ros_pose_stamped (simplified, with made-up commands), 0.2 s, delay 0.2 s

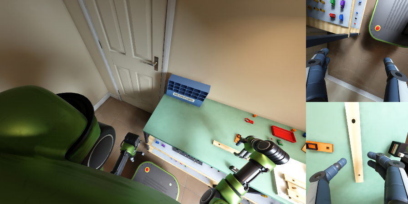R 499 -381 861, -1 1 -100, -100 -1 1, 50, tips 0 -34 145, 12 33 146, -12 33 147. L 204 240 705, 26 4 -97, -95 -15 -26, 126, tips 0 75 145, 12 -74 147, -12 -74 147. Base. Camera 98 35 1577, 54 28 -79, 46 -89 0
right_pose: {position: {x: 0.4995, y: -0.3812, z: 0.8609}, orientation: {x: 0.709, y: -0.705, z: -0.004, w: 0.000}}
right_gripper: {position: 0.0495}
right_thumb: {thumb_x: 0.0000, thumb_y: -0.0338, thumb_z: 0.1451}
right_index: {index_x: 0.0115, index_y: 0.0327, index_z: 0.1462}
right_middle: {middle_x: -0.0115, middle_y: 0.0329, middle_z: 0.1467}
left_pose: {position: {x: 0.2043, y: 0.2404, z: 0.7046}, orientation: {x: -0.753, y: 0.646, z: -0.084, w: 0.099}}
left_gripper: {position: 0.1261}
left_thumb: {thumb_x: 0.0000, thumb_y: 0.0752, thumb_z: 0.1454}
left_index: {index_x: 0.0115, index_y: -0.0741, index_z: 0.1465}
left_middle: {middle_x: -0.0115, middle_y: -0.0741, middle_z: 0.1465}
base: {forward: 0.0000, left: 0.0000, turn_left: 0.000}

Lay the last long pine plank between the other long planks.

right_pose: {position: {x: 0.4997, y: -0.3813, z: 0.8574}, orientation: {x: 0.709, y: -0.705, z: -0.003, w: -0.003}}
right_gripper: {position: 0.0498}
right_thumb: {thumb_x: 0.0000, thumb_y: -0.0341, thumb_z: 0.1451}
right_index: {index_x: 0.0115, index_y: 0.0330, index_z: 0.1462}
right_middle: {middle_x: -0.0115, middle_y: 0.0331, middle_z: 0.1467}
left_pose: {position: {x: 0.2044, y: 0.2402, z: 0.7046}, orientation: {x: -0.753, y: 0.646, z: -0.084, w: 0.099}}
